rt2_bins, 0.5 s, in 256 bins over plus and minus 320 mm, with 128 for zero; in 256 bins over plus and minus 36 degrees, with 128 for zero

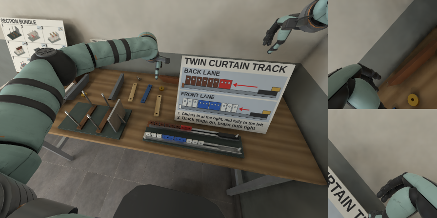R 606 -231 339, 20 2 -98, 97 9 21, 26, tips 13 20 105, 18 58 106, 4 59 105. L 673 162 146, 0 0 -100, -100 0 0, 63, tips 13 11 103, 14 -89 104, 4 -40 74. Base. Head 12 46. Camera 124 16 549, 61 14 -78, 20 -98 -2

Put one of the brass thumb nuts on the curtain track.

0 128 128 128 128 128 128 173 128 128 128 128 128 128 128 128 128 129 128 125 128 128 128 99 128 124 129 128 131 129 128 128 127 128 128 128 128 128
